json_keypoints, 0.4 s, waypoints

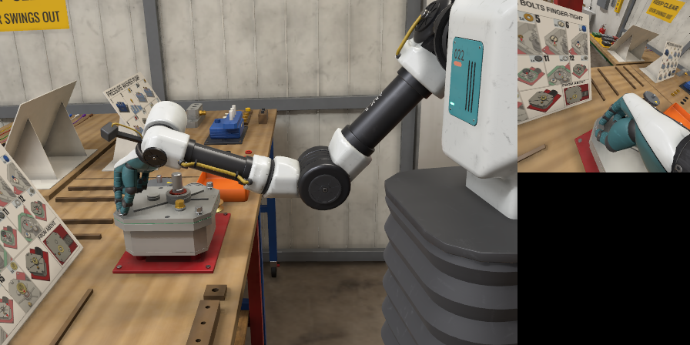R 612 -372 1018, 24 13 -96, 49 -87 1, 0, tips 16 36 124, 16 59 125, 6 44 69, -10 40 61, -21 40 55. Base. Camera 414 702 1442, -8 -94 -32, -99 10 -4
{"arm": {"points": [582.5, -387.2, 1133.6, 606.7, -362.8, 1018.2, 616.6, -380.4, 1018.3], "thumb": [15.6, 36.5, 123.6], "index": [16.3, 59.1, 124.9], "middle": [6.5, 44.2, 69.3], "ring": [-9.9, 40.4, 60.8], "little": [-20.7, 39.9, 54.8]}, "base": [0.0, 0.0, 0.000]}

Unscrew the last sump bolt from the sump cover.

{"arm": {"points": [614.5, -366.0, 1139.3, 604.2, -368.8, 1019.3, 623.7, -372.8, 1019.4], "thumb": [17.3, 51.6, 117.7], "index": [18.3, 43.3, 118.6], "middle": [6.5, 44.2, 65.4], "ring": [-9.9, 41.3, 57.2], "little": [-20.8, 39.9, 52.3]}}
